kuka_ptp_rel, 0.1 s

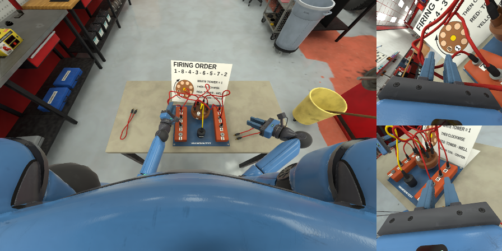R joints 53 -1 114 67 -105 109, 431 -350 221, 66 61 -44, 68 -73 0, 23. L joints -13 -10 98 114 2 5, 579 102 164, 98 -20 -5, -14 -46 -88, 23. Torso joints 806. Base. Head 0 63. Camera 92 -2 832, 45 0 -89, 0 -100 0

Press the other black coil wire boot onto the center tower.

R: PTP_REL {A1 -0.30, A2 -0.10, A3 0.21, A4 -0.17, A5 0.19, A6 0.16}
L: PTP_REL {A1 4.49, A2 0.64, A3 -2.83, A4 -1.01, A5 -7.95, A6 -3.20}
L: GRIP(23.8)
SET_base({forward -0.1, left -0.4, turn_left -0.09})
